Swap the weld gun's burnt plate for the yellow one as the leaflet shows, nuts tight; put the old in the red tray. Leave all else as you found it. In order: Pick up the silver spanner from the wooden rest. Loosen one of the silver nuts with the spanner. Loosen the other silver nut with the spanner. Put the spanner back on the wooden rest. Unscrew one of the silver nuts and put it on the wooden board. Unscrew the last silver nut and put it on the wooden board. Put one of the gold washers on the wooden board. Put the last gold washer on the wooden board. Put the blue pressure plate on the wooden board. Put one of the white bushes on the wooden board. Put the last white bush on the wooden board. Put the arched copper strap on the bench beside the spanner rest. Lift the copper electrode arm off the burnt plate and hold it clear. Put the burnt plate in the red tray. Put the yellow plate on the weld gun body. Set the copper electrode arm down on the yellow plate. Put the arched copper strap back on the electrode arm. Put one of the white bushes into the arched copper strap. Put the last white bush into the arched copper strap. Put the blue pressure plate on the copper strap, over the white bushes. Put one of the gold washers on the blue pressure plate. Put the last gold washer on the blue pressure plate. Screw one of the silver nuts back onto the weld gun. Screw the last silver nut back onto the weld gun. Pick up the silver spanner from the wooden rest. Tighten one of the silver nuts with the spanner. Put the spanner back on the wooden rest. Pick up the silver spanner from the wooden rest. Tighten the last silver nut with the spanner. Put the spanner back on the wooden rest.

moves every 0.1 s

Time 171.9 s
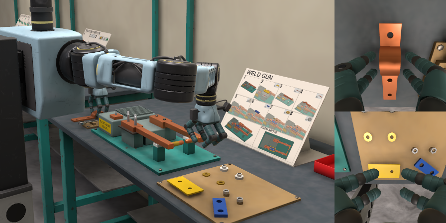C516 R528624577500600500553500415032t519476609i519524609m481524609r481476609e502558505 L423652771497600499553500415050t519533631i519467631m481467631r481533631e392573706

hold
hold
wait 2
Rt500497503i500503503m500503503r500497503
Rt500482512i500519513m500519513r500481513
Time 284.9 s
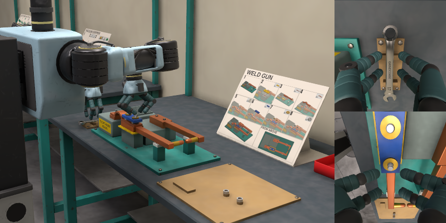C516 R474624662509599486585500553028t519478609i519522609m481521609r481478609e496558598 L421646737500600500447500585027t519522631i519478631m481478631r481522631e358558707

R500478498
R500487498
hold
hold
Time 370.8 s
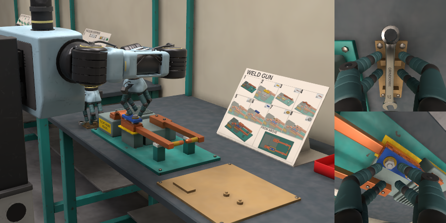C516 R473621670507598516408500540025t519479631i519520632m481517630r481483630e502563592 L421652737502600497447503585027t519522631i519478631m481478631r481522631e360560708

R510455479500484500500r500497501
R521462459500468500500
R531476441500453500500
R538489429500442500500r500499500
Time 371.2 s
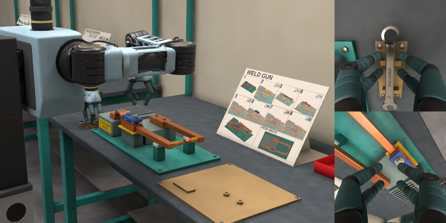C516 R478609660502598518401500511025t519479631i519521632m481520631r481480631e510558580 L421652737502600498447503585027t519522631i519478631m481478631r481522631e359560708

R540496424499438500500
R540498422499437500500
R539499423499436500500
R540499423499436500500
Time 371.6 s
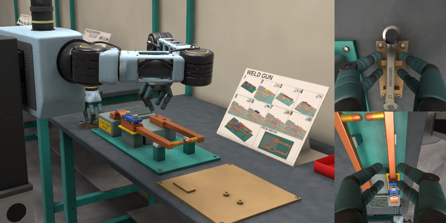C516 R491607635490598516417501444025t519479631i519521632m481520631r481480631e518560553 L421651736502600498447503585027t519522631i519478631m481478631r481522631e359560708

R540499423499436500500
R540499423499436500500
R539498423499436500500
R539498424499437500500
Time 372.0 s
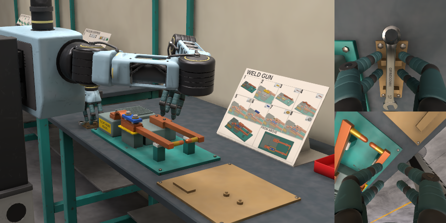C516 R504607610483598506475502403025t519479631i519521632m481520631r481480631e515560530 L421651736502600498447503585027t519522631i519478631m481478631r481522631e359560708

R537498427499440500500
R531499438498449499500
R523499452498460499500
R514500470498475500500
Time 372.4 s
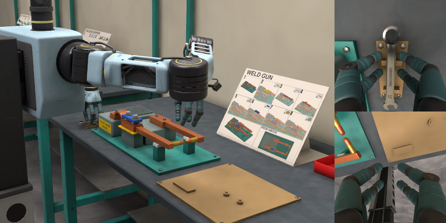C516 R515606589483599495535501406025t519479631i519521632m481520631r481480631e510559517 L421651736502600498447503585027t519522631i519478631m481478631r481522631e360560708

hold
R502500494499496500500
hold
hold
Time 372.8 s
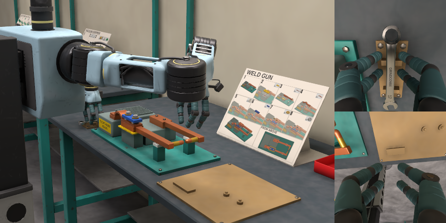C516 R517606585484598492545500411025t519479631i519521632m481520631r481480631e509559515 L421651736501600498447503585027t519522631i519478631m481478631r481522631e360560708

hold
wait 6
Lt500495500i500505500m500505500r500496500
hold
Lt500495500r500496500
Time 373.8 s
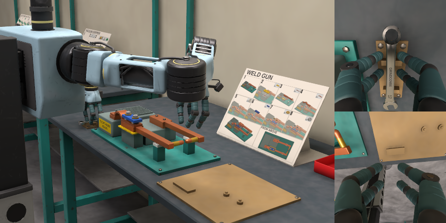C516 R517606585484598492545500411025t519479631i519521632m481520631r481480631e509559515 L421651736502600498447503585021t519518631i519481631m481481631r481519631e360560708

Lt500495500i500505500m500505500r500496500
Lt500495500i500505500m500505500r500496500
Lt500495500m500505500r500496500
Lt500500499i500499500m500499500r500496500
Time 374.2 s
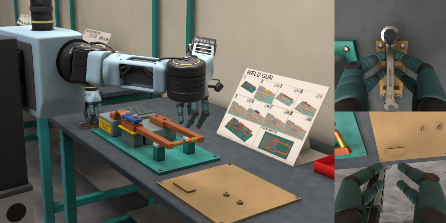C516 R517606585484598492545500411025t519479631i519521632m481520631r481480631e509559515 L421651736502600498447503585014t519514632i519484631m481485631r481516631e360560708

Lt500495498i500507497m500506497r500495498
Lt500488495i500518492m500518492r500484493
Lt500482492i500528486m500528486r500475487
Lt500481491i500529485m500528485r500474486
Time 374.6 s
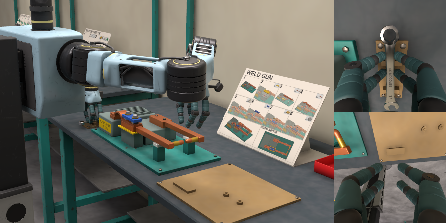C516 R517606585484598492545500411025t519479631i519521632m481520631r481480631e509559515 L421651736502600498447503585011t519513631i519486631m481486631r481514630e360560708

L500496499t500482491i500528485
L500493500r500474486
L499491500
L499492499
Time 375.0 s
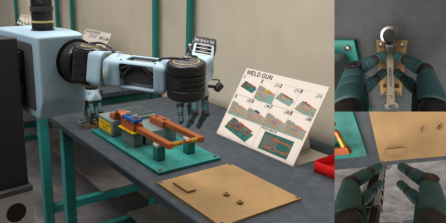C516 R517606585484598492545500411025t519479631i519521632m481520631r481480631e509559515 L421650737501600498447503585010t519512630i519486631m481486631r481514630e359559708

L499494499
hold
hold
hold
L500488499
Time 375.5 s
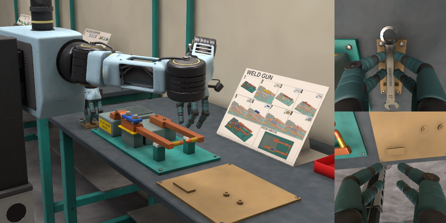C516 R517606585484598492545500411025t519479631i519521632m481520631r481480631e509559515 L421649737501600498447503585010t519512630i519486631m481486631r481514630e359559708

L500475499
L500456498
L500441497500501500500
L500432489500507500500
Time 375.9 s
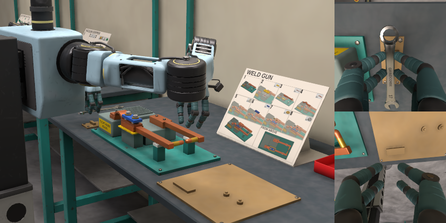C516 R517606585484598492545500411025t519479631i519521632m481520631r481480631e509559515 L421637736502600498448503585010t519512630i519486631m481486631r481514630e355557706

L501431479500516500500
L503442461500530500500
L504457445501543500500
L505475432501553500500
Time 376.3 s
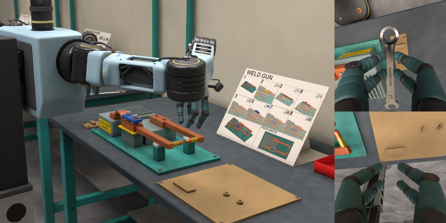C516 R517606585484598492545500411025t519479631i519521632m481520631r481480631e509559515 L422618726501600498473502596010t519512630i519486631m481486631r481514630e348555704

L505488428501557500500
L504499432501552500500
L503506441500543500500
L502513453499530500500e505498501
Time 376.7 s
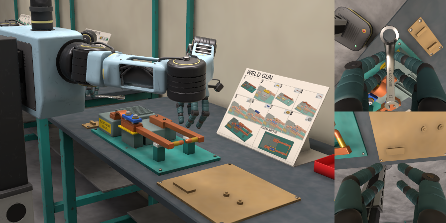C516 R517606585484598492545500411025t519479631i519521632m481520631r481480631e509559515 L424616704501600500531499595010t519512630i519486631m481486631r481514630e347556703

L501518465499518499500e506499502
L501520474e506500502
L500519481e506499501
L499513488499501500500e505500502
